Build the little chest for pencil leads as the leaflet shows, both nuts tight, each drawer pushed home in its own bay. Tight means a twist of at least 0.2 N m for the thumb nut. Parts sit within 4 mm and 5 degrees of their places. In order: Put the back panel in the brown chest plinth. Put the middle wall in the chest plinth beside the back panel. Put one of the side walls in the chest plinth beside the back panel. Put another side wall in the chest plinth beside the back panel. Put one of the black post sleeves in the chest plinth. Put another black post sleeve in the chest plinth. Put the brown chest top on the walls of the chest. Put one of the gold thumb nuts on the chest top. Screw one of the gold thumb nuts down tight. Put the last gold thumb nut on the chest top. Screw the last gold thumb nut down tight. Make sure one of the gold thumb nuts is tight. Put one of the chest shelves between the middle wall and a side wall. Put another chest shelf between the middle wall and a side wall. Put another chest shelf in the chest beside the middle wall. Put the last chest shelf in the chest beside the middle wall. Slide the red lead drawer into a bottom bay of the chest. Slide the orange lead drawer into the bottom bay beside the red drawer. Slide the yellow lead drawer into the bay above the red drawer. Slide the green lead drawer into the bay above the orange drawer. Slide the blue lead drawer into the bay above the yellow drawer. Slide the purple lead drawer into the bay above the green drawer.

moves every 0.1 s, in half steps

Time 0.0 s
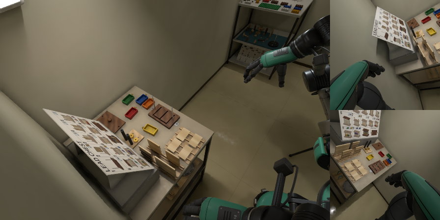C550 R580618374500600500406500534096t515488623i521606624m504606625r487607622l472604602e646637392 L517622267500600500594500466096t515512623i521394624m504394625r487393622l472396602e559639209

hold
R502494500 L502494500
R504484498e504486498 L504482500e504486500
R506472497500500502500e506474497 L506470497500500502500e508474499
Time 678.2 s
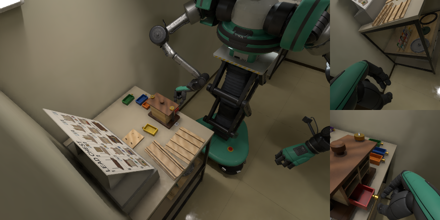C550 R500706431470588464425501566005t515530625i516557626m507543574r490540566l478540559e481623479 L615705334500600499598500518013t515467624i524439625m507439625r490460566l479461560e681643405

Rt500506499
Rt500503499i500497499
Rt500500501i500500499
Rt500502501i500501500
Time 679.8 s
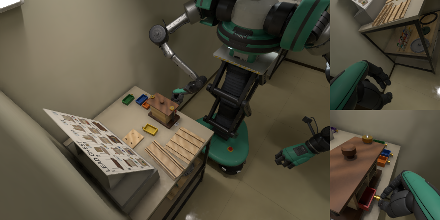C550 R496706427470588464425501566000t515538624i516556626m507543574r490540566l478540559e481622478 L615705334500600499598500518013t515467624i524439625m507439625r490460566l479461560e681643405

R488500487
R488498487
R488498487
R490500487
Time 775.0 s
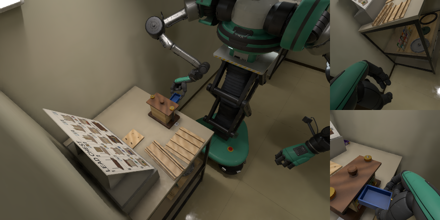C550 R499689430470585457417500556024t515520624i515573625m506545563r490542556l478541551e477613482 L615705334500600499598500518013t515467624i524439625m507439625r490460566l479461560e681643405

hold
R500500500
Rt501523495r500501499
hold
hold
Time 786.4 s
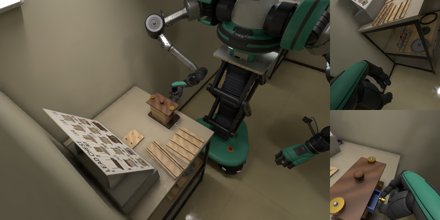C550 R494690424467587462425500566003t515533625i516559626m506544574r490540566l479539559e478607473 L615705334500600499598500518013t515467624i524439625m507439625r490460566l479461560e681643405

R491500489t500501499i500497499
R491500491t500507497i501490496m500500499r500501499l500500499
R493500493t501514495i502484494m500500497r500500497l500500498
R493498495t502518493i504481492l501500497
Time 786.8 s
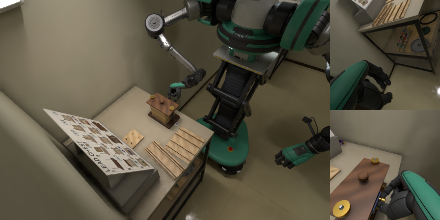C550 R492690422467587462425500566001t515535624i516557625m506544573r490540565l479539558e478607473 L615705334500600499598500518013t515467624i524439625m507439625r490460566l479461560e681643405

Rt502519493i504481492m500500497r500500497
Rt501512496i502487495m500500497r500500497l501501497
Rt498513496i498484494m500500497r500500497
Rt498516494i498482492m500500497r500500497l500500498
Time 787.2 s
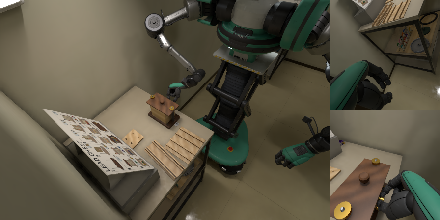C550 R492690422468587462425501566000t516535624i518557626m506544569r491540561l480540555e478607473 L615705334500600499598500518013t515467624i524439625m507439625r490460566l479461560e681643405

R502500500t501513496i501485494m500500497r499500497l500500498
Rt502508498i502490497m500500497l500500498
Rm500500497r500501497l500501498
Rm500500497r500501498
Rm500501498l500501499
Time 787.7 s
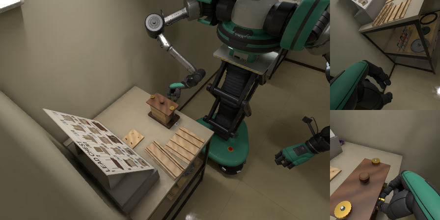C550 R492690422468587462424501566001t515535624i517557626m506544564r490541557l479540552e478607473 L615705334500600499598500518013t515467624i524439625m507439625r490460566l479461560e681643405

Rt501507498i501492497r500501499
Rt500503499i500497499m500500501r500501500
Rt500499500i500501500r500500501l500499501
Ri500501500r500499501
Rt500498500i500502500
Rt500497500i500502500
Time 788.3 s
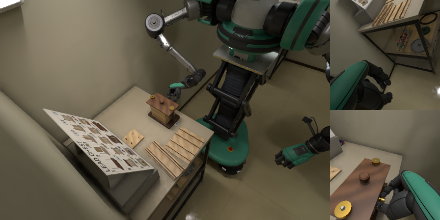C550 R492690422468587462424501566003t515533624i516559626m506544564r490540558l478540552e478607473 L615705334500600499598500518013t515467624i524439625m507439625r490460566l479461560e681643405

Rt500496500i499504500
Rt500498500
Rm500499505r500500502l501499502
Rm500500504r500501505l501499505
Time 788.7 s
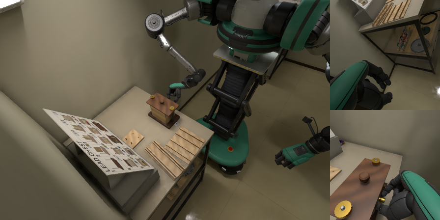C550 R492690422468587462424501566008t515530624i515563626m507544565r490540558l478540553e478607473 L615705334500600499598500518013t515467624i524439625m507439625r490460566l479461560e681643405

Rm500500503
R502500504i500500499m500500502r500499503
R507500507m500500502r500499503l500500502
R509500509m500500502
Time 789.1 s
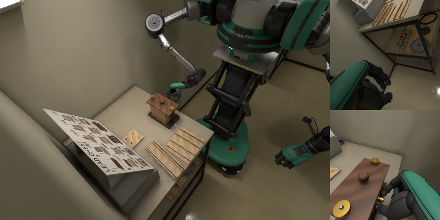C550 R493690423468587462424501566008t515530624i516563625m507544570r491540564l479539557e478607473 L615705334500600499598500518013t515467624i524439625m507439625r490460566l479461560e681643405

R509500511m500500502l500500502
R509498509500500502500m500500502r500501501
R507498507m500500502
R504500503m500500502
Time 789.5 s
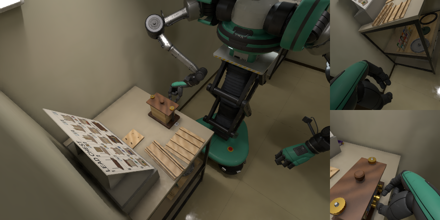C550 R495690425467586462424500565008t515530624i516563625m507544572r491540565l479539559e478608473 L615705334500600499598500518013t515467624i524439625m507439625r490460566l479461560e681643405

Rm500500502
hold
hold
Rt500504500i500496500
hold
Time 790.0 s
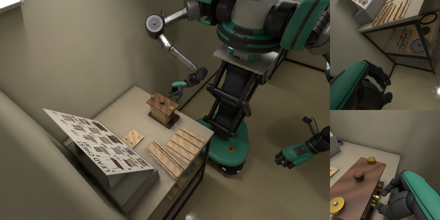C550 R495690425467586462424500566005t515532624i516562625m507544574r491541566l479539559e478608473 L615705334500600499598500518013t515467624i524439625m507439625r490460566l479461560e681643405

Rt500504500i500496500
Rt500504500i500496500
Ri501496500
Rt499500500i500499500
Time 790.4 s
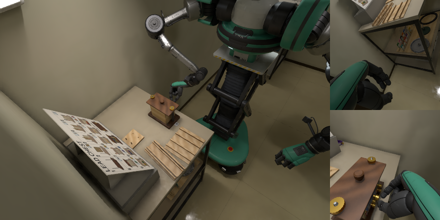C550 R495690425467586462424500566000t515536624i516557625m507544574r491541566l479539559e478608473 L615705334500600499598500518013t515467624i524439625m507439625r490460566l479461560e681643405

Rt500505498i501494498
Rt500501500i500499500
Rt501503499i501497499
Rt501510497i501491497m500500498r499500498l500501498
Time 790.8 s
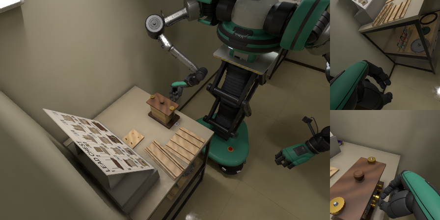C550 R495690425467586462424500566000t515539623i517554624m507544574r491541566l479539559e478608473 L615705334500600499598500518013t515467624i524439625m507439625r490460566l479461560e681643405

Rt502518493i503482492m500500497r499500497l500500497
Rt502518493i503483492m500500497l501500497
Rt500496502i499504502m499500502r500500502l500500502
Rt500500501i497500500
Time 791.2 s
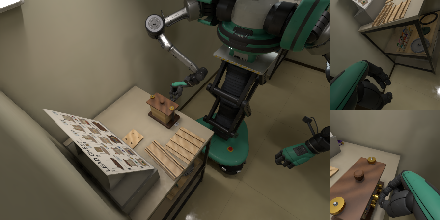C550 R495690425467586462424500566000t515540623i518553625m506544572r490540564l479539558e478608473 L615705334500600499598500518013t515467624i524439625m507439625r490460566l479461560e681643405

Rt501509497i500491496m500500499r501500500l500501500
Rt500498501i499502501m500500501r500500501l500500501
hold
Ri499503501
Rt500499500
hold
R498498498
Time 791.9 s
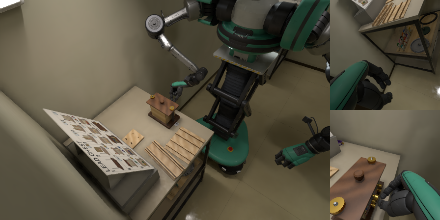C550 R495690425467586462424500566000t515538624i516555625m506544574r490540566l479539560e478608473 L615705334500600499598500518013t515467624i524439625m507439625r490460566l479461560e681643405

R496498497
R493498495
R493500493
R493500491
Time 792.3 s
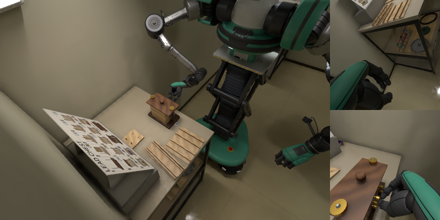C550 R493690424467586462424500566000t515538624i516555625m506544574r490540566l479539560e478607473 L615705334500600499598500518013t515467624i524439625m507439625r490460566l479461560e681643405

R495500491
R495500493
R495500495
R496500497
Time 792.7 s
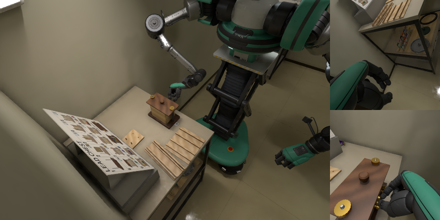C550 R492690422467586462424500566000t515538624i516555626m506544574r490540566l479539560e478607473 L615705334500600499598500518013t515467624i524439625m507439625r490460566l479461560e681643405

R496500497
hold
hold
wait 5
R503498506
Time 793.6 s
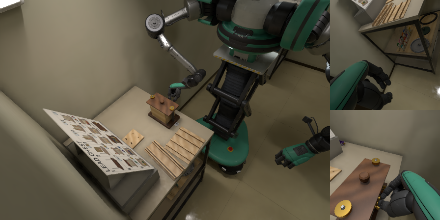C550 R492690422467586462424500566000t515538624i516555626m506544574r490540566l479539560e478607473 L615705334500600499598500518013t515467624i524439625m507439625r490460566l479461560e681643405

R506494513
R509494523
R511494527
R511496523
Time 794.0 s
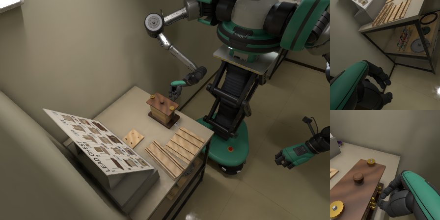C550 R494689426467586462424500565000t515538624i516555625m506544574r490540566l479539560e477607475 L615705334500600499598500518013t515467624i524439625m507439625r490460566l479461560e681643405

R508498517
R503498510
hold
hold
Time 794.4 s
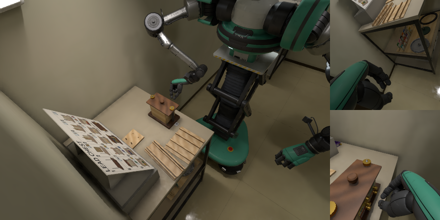C550 R495689428467586462424500566000t515538624i516555625m506544574r490540566l479539560e477607476 L615705334500600499598500518013t515467624i524439625m507439625r490460566l479461560e681643405

hold
R494484503t500494500i499506500
R487464508t500489500i499511500
R475444511t500484500i499516500
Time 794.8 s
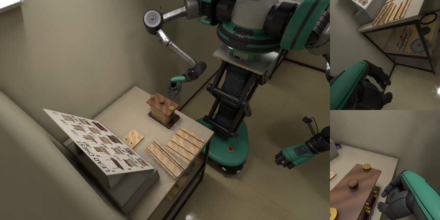C550 R493684429467586462424500565007t515531624i515562625m506544574r490540566l479539560e476604478 L615705334500600499598500518013t515467624i524439625m507439625r490460566l479461560e681643405

R465434512t500482500i499518500
R455434507498500502500t500482500i500518500
R443438499496500502500t500488500i500512500
R436446487495498505500
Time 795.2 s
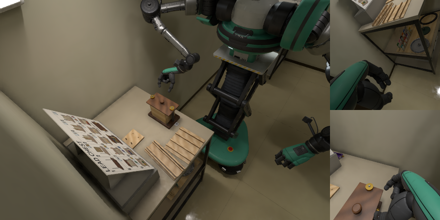C550 R482669430466585460424501565036t515512625i515582626m506544574r490540566l479539560e474595491 L615705334500600499598500518013t515467624i524439625m507439625r490460566l479461560e681643405

R429454478493498507500
R422458471493498507500
R417460466493496507500
R418462467493496507500e503478522
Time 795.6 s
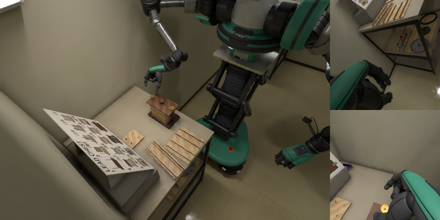C550 R465660423463581455422500563037t515511624i515583626m506544574r490540566l479539560e474590499 L615705334500600499598500518013t515467624i524439625m507439625r490460566l479461560e681643405

R416464474493496505500
R417466476493496505500
R417468476491496505500
R414468474490496503500
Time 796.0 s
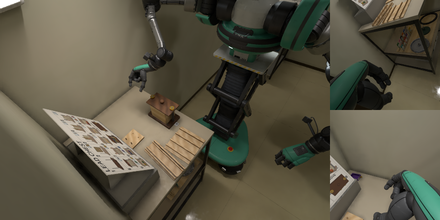C550 R446653417462577449421501561037t515511624i515583626m506544574r490540566l479539560e475587503 L615705334500600499598500518013t515467624i524439625m507439625r490460566l479461560e681643405

R410470474492496503500
R410470474492496503500
R410472474492496501500
R411474478492496501500e499492488
